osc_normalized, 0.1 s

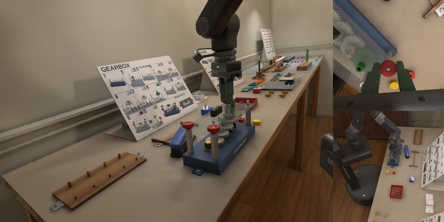R 336 -335 114, 0 1 -100, 32 -95 -1, 27. Base. Camera 437 336 287, 14 -95 -28, -99 -11 -12

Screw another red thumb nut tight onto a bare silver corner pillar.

[0.000, 0.000, 0.000, 0.000, 0.000, 0.000, 0.31, 0.000, 0.000, 0.000]
